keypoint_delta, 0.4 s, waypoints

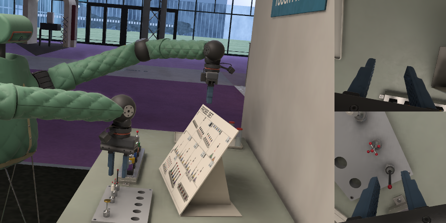R -122 463 1329, 0 100 0, -97 0 26, 34. L 202 283 1833, 0 100 0, -4 0 -100, 46. Base. Camera 1375, 1 19 98, 100 -8 0

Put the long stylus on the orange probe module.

R500541498 L500500500 B500500500
